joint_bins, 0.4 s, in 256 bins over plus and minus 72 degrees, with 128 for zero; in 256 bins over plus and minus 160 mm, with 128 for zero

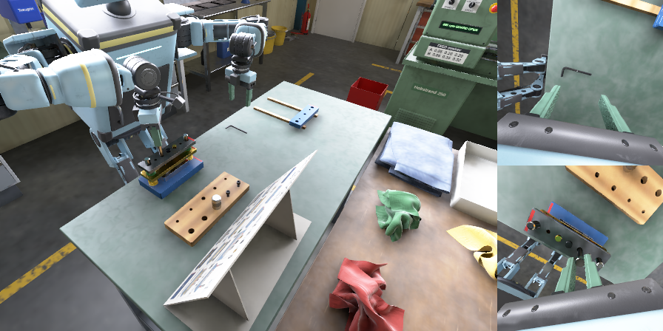R joints 128 40 -100 125 -79 82 35, 376 -142 172, 0 1 -100, 74 -67 -1, 17. L joints 109 60 -84 129 93 -94 -18, 373 251 151, 0 0 -100, 100 5 0, 70. Torso joints 457. Base. Camera 975 -494 660, -44 60 -67, 78 62 4

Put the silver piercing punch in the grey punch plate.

127 128 128 129 126 127 129 0 128 128 128 128 128 128 128 162 128 128 128 128
